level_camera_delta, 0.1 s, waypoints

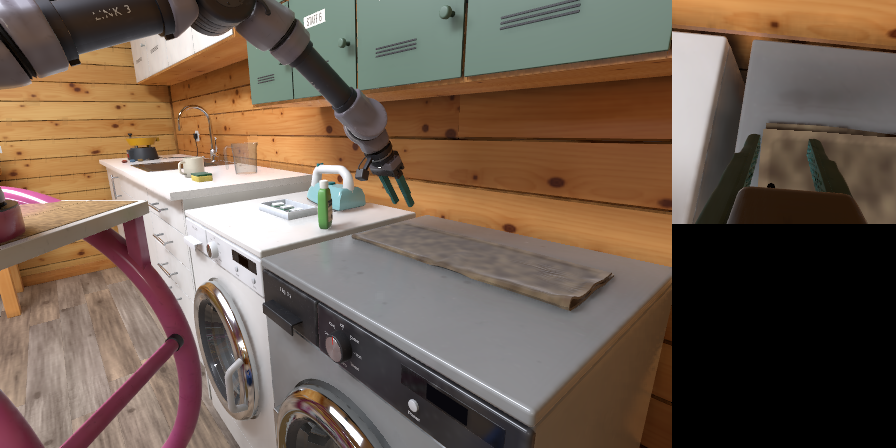R 170 205 974, 42 84 33, 61 0 -79, 43. Camera 284, -1 26 97, 100 3 0

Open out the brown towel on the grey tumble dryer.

R494502513500500500500
